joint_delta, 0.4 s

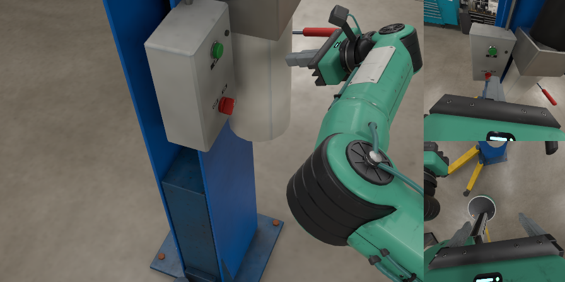R joints -2 126 36 117 -43 97 -137, 377 -332 1487, 0 0 -100, 0 -100 0, 110. L joints 115 -4 -103 95 -132 76 -78, 623 -194 1374, 88 -17 -44, -18 -98 2, 0. Torso joints 830. Camera 381 551 2041, 34 -57 -75, -91 -41 -10

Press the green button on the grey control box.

R500501501501501499501500 L462454428429331463569500
